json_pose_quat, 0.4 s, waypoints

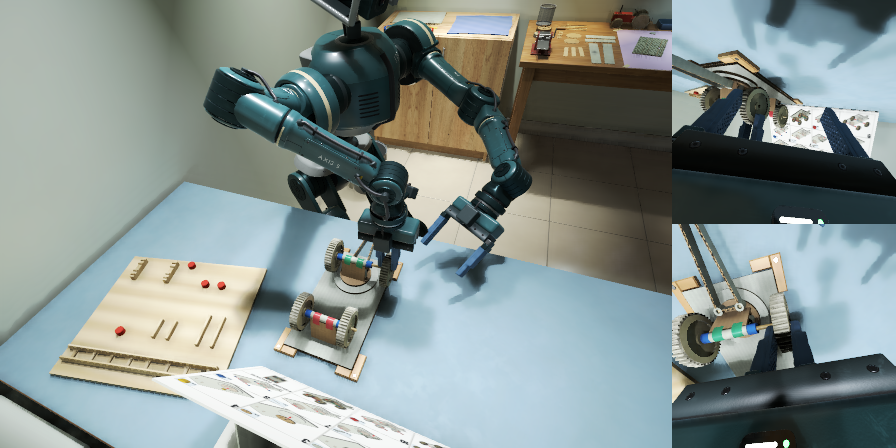R 424 -352 96, 1 0 -100, 93 36 0, 18. L 497 -251 83, -20 -76 -62, 97 -26 0, 100. Base. Camera 744 -764 712, -54 48 -69, 71 69 -9
{"right": {"position": [0.424, -0.352, 0.096], "rotation": [0.003, 0.567, 0.823, 0.001], "gripper": 0.018}, "left": {"position": [0.497, -0.251, 0.083], "rotation": [0.265, 0.716, 0.547, -0.345], "gripper": 0.100}, "base": [0.000, 0.000, 0.000]}

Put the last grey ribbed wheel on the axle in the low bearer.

{"right": {"position": [0.419, -0.353, 0.096], "gripper": 0.010}, "left": {"position": [0.497, -0.250, 0.083]}}
